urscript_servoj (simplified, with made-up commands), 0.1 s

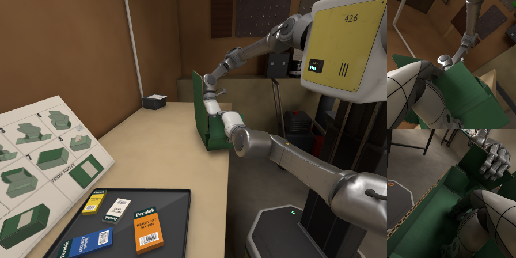R joints 23 71 -50 108 -78 50 112, 409 -250 868, 0 1 -100, 1 100 1, 60, tips 13 14 133, 25 91 135, 6 91 135, -12 90 131. L joints 41 42 -82 120 30 2 15, 407 -102 943, 1 -73 -69, -1 69 -73, 62, tips 12 -8 134, 25 -90 134, 6 -82 135, -11 -85 131. Torso joints 784. Camera 636 527 1263, -14 -89 -43, -98 17 -4
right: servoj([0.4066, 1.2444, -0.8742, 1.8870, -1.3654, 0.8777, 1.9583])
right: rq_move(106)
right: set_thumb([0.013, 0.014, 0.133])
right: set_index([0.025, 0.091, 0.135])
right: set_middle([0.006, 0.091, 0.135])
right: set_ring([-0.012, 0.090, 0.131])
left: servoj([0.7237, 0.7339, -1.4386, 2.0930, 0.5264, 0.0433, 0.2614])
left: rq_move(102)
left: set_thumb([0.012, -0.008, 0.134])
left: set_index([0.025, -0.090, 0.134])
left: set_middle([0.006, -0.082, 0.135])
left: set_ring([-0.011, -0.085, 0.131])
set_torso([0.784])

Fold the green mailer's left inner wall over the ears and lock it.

right: servoj([0.4024, 1.2334, -0.8821, 1.8753, -1.3711, 0.8760, 1.9521])
right: rq_move(110)
right: set_thumb([0.014, 0.019, 0.134])
right: set_index([0.025, 0.094, 0.135])
right: set_middle([0.006, 0.096, 0.137])
left: servoj([0.7147, 0.7157, -1.4470, 2.0589, 0.5271, 0.0850, 0.2468])
left: rq_move(84)
left: set_thumb([0.012, -0.009, 0.134])
left: set_index([0.024, -0.094, 0.135])
left: set_middle([0.006, -0.098, 0.137])
left: set_ring([-0.011, -0.101, 0.131])
set_torso([0.783])
